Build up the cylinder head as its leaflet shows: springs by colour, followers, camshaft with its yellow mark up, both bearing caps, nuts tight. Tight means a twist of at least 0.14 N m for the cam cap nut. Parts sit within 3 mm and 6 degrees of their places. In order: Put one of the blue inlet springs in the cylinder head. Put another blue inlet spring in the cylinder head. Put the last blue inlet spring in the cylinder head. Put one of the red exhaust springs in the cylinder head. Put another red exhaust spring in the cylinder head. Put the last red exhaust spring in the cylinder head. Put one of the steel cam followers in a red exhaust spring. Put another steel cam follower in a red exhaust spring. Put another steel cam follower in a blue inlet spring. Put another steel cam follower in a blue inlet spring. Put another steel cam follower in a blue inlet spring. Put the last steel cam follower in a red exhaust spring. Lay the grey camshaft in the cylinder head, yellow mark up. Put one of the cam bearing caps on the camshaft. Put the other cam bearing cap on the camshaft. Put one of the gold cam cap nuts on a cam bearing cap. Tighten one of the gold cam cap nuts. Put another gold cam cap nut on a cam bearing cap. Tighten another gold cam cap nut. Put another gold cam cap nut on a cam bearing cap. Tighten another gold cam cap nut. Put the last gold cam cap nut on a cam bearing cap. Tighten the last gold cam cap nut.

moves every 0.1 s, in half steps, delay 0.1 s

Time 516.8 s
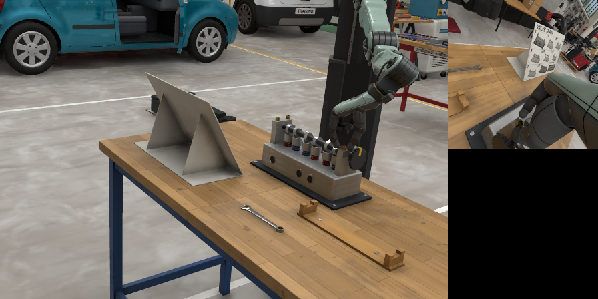C521 R597627617500600499410500544008t520537649i521576650m508552590r486548579e635567693

R501500498500490500500
R500500500500480500500
R499500502502470501500
R499498502500464500500
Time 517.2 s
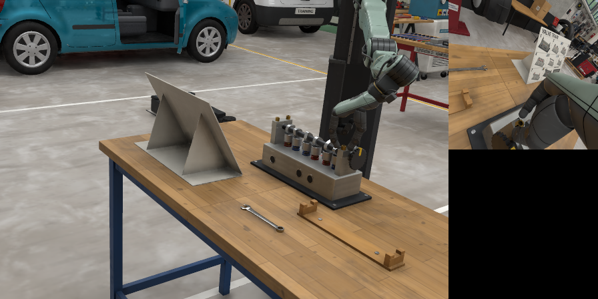C521 R597627617500600499406500534008t520537649i521576650m508552590r486548579e636573695

R500498500500456500500
R499498502500450500500
R500498500500446500500
R500500500500444500500
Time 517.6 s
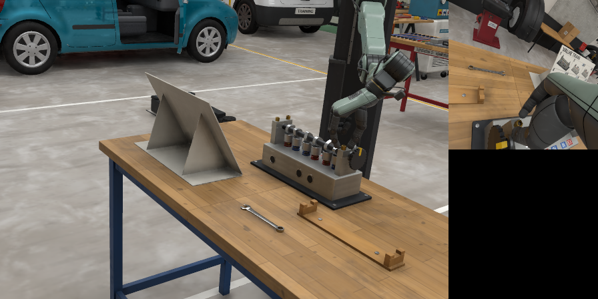C521 R597627617500600500400500499008t520537649i521576650m508552590r486548579e636588703

R500500500500444500500
R500500500498444499500
R498498499498444499500
R497500501500444500500
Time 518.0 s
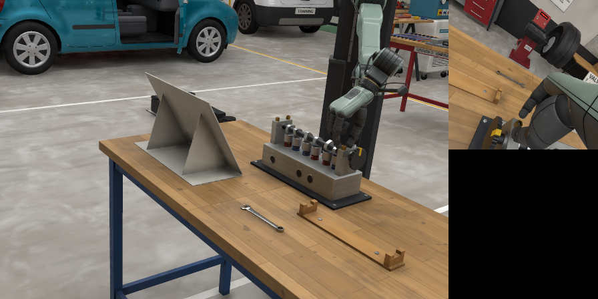C521 R596626617500600500410500457008t520537649i521576650m508552590r486548579e635599712

R500500500500442500500
R500500500498444499500
R500500500498444499500
R498500499499444497500
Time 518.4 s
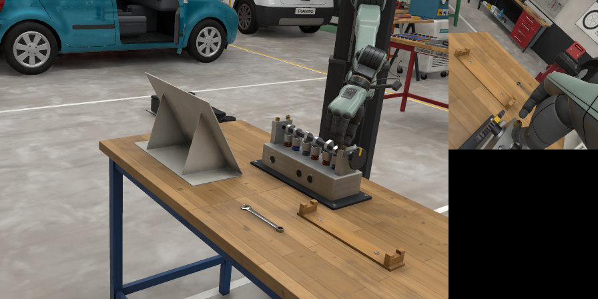C521 R596626617500600500436500423008t520537649i521576650m508552590r486548579e630605718

R498500499501444498500
R500500500501444498500
R501502498501442498500
R501502498499442497500
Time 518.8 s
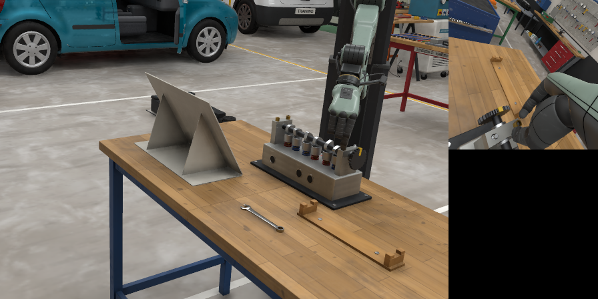C521 R596626616500600500475500403008t520537649i521576650m508552590r486548579e625606720

R500502500499444497500
R499502502501444498500
R500502500501444498500
R500502500501444498500
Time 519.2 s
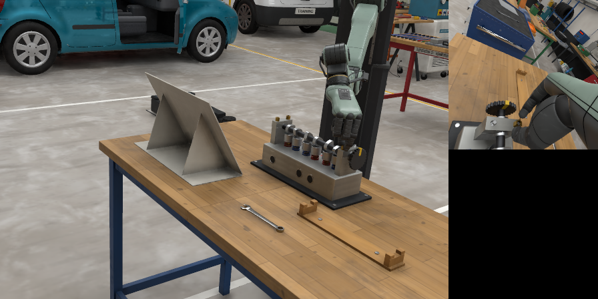C521 R596626616499600500518500402008t520537649i521576650m508552590r486548579e618603719

R500502500501442498500
R500502500501442498500
R500502500501448498500
R502502501501452498500
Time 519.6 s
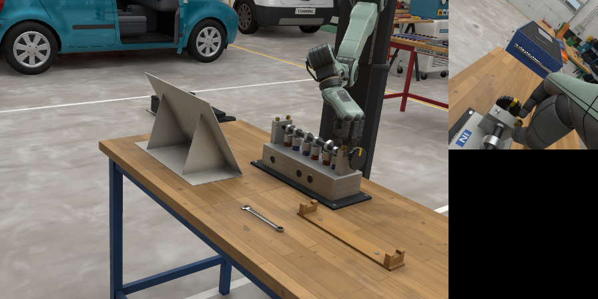C521 R596627616500600500558500419008t520537649i521576650m508552590r486548579e611594714

R501500503501460498500
R499498502500470500500
R499500502500482500500
hold
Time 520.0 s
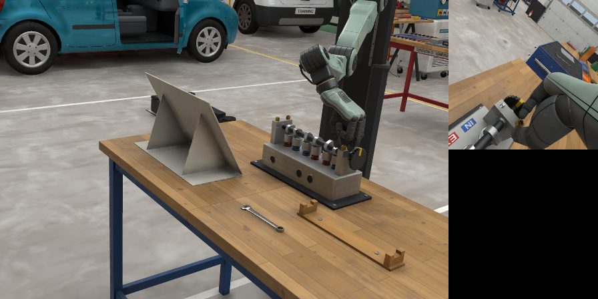C521 R597627616500600500578500438008t520537649i521576650m508552590r486548579e607583709

hold
Ri500501500
R501502498t500504500i500497500
R499502496t500505500i500496500
Rt500505500
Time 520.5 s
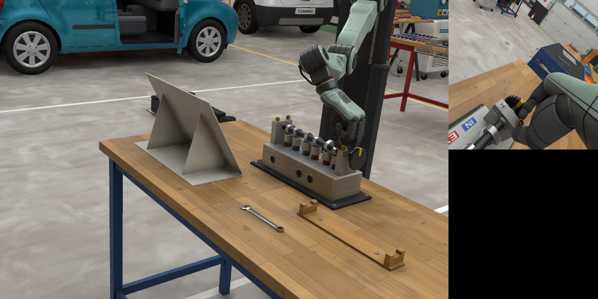C521 R597628616501600500579500438006t520539649i521575650m508552590r486548579e607582708

R500500500t499502500i500496500
Rt499499500i500496501
Ri501496500
Ri501496500
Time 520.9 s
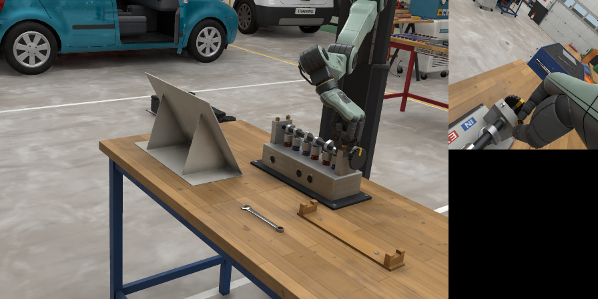C521 R597628616501600500579500438002t519540649i521570651m508552590r486548579e606582708

Rt501513497i502489496m500500498r500500499
Rt502524492i503479491m500499496r500500497
Rt503532487i505471486r500500496
Rm500500496r500500496
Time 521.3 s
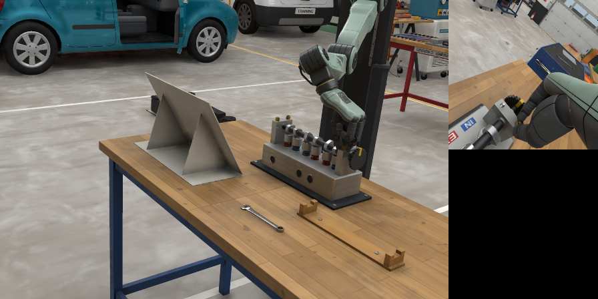C521 R597628616501600500579500438000t519542649i522568650m508552587r486548577e607582708

Rt504530488m500500496r500500497
Rm500500496r500500497
R500500500502502501500m500500496r500501497
R500500500502512501500
